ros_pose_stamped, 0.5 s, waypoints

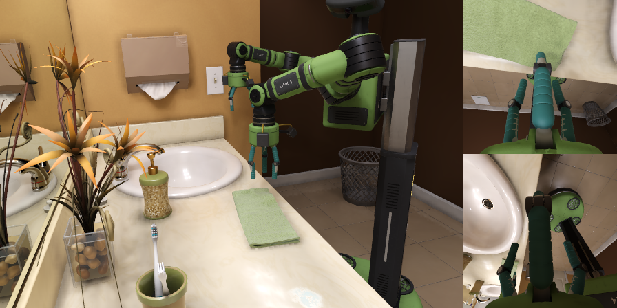R 496 42 984, 0 0 -100, 0 -100 0, 102. L 209 430 884, 0 2 -100, 99 -16 0, 56. Camera -198 1319 1272, 48 -82 -32, -87 -49 -4
right_pose: {position: {x: 0.4962, y: 0.0423, z: 0.9838}, orientation: {x: -1.000, y: 0.000, z: 0.000, w: 0.000}}
right_gripper: {position: 0.1019}
left_pose: {position: {x: 0.2093, y: 0.4303, z: 0.8845}, orientation: {x: -0.760, y: -0.649, z: -0.005, w: 0.007}}
left_gripper: {position: 0.0561}

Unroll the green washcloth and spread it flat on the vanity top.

right_pose: {position: {x: 0.4961, y: 0.0425, z: 0.9838}, orientation: {x: -1.000, y: 0.000, z: 0.000, w: 0.000}}
left_pose: {position: {x: 0.2162, y: 0.4109, z: 0.8586}, orientation: {x: -0.896, y: -0.443, z: -0.018, w: 0.021}}
left_gripper: {position: 0.0430}
